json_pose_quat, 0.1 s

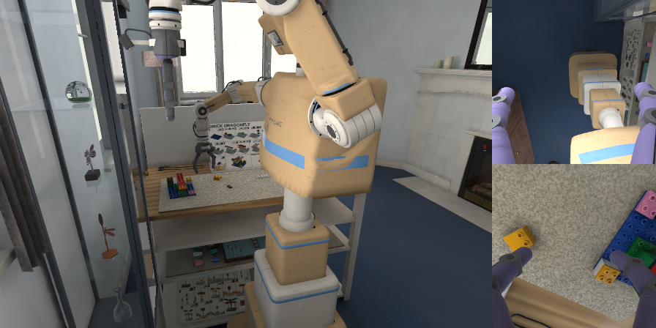R 270 -578 102, 0 -1 -100, 88 48 0, 85, tips 0 -54 146, 0 48 147. L 397 182 545, 4 0 -100, 0 -100 0, 126, tips 0 75 146, 0 -74 147. Base. Camera 384 795 641, -22 -91 -35, -97 24 -1
{"right": {"position": [0.270, -0.578, 0.102], "rotation": [0.002, 0.509, 0.861, -0.003], "gripper": 0.085, "thumb": [0.000, -0.054, 0.146], "index": [0.000, 0.048, 0.147]}, "left": {"position": [0.397, 0.182, 0.545], "rotation": [0.000, -1.000, 0.000, -0.021], "gripper": 0.126, "thumb": [0.000, 0.075, 0.146], "index": [0.000, -0.074, 0.147]}, "base": [0.000, 0.000, 0.000]}

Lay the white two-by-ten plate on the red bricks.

{"right": {"position": [0.218, -0.581, 0.094], "rotation": [0.000, 0.434, 0.901, -0.001], "gripper": 0.067, "thumb": [0.000, -0.046, 0.146], "index": [0.000, 0.035, 0.135]}, "left": {"rotation": [0.001, -1.000, 0.000, -0.021]}}
